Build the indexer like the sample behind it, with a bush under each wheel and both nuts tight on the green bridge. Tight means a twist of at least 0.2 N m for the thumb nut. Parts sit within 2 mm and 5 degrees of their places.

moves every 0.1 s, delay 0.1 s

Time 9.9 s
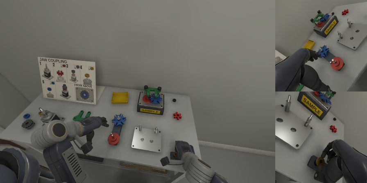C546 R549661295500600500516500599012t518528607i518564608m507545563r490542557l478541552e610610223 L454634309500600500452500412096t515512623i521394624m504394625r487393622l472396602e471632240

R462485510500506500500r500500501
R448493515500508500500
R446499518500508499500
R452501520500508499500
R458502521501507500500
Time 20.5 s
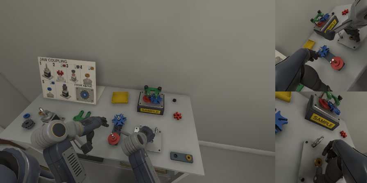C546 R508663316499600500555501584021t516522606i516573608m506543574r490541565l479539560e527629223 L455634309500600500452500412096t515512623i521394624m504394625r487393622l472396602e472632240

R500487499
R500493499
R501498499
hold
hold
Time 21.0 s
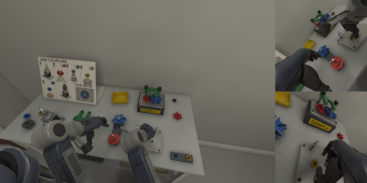C546 R508657316499600500555501584021t516522606i517572608m506543574r490540566l479539560e524628223 L455634309500600500452500412096t515512623i521394624m504394625r487393622l472396602e472632240

R501491498t500496500i500503499
R504482497500498500500
R518482492500495500500i500502500
R532487486500493500500e536514496
R534493486500493500500
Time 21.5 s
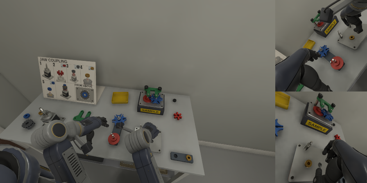C546 R513651313499600500550501586026t516518606i516575607m506543574r490540566l479539560e526628223 L455634309500600500452500412096t515512623i521394624m504394625r487393622l472396602e472632239

R527498489500495500500
R522501490500496500500
R521500491500496500500
R521499492500496500500e583501533
R527500490500495500500e590488533
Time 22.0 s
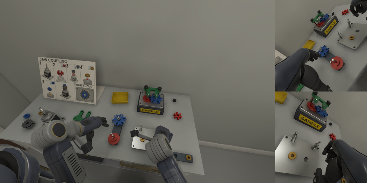C546 R527650309499600501542500591026t516518606i516575608m506543574r490540566l479539560e554635226 L455634309500600500452500412096t515512623i521394624m504394625r487393622l472396602e472632240

R535505486499494500500e586476516
R538507483499493500500e576469498
R543509480499492499500e572459482
R549512478499490499500e570446468
R551513478499490500500
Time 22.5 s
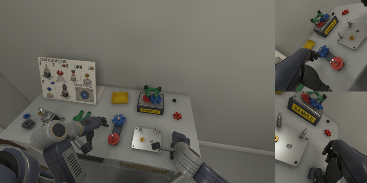C546 R547654301500600501529499596026t516518606i516575608m506543574r490540566l479539560e598621232 L454634308500600500452500412096t515512623i521394624m504394625r487393622l472396602e471632239

R549513479500491500500
R535514484500493500500
R519515490499495500500e514472487
R507510496e508487500
Re503496502
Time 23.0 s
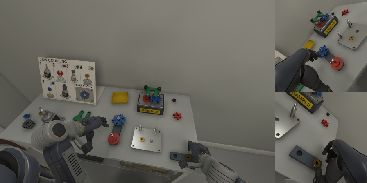C546 R565661293500600500516500599026t516518606i516575608m506543574r490540566l479539560e619594215 L454634309500600500452500412096t515512623i521394624m504394625r487393622l472396602e471632240

hold
hold
hold
hold
R498500500
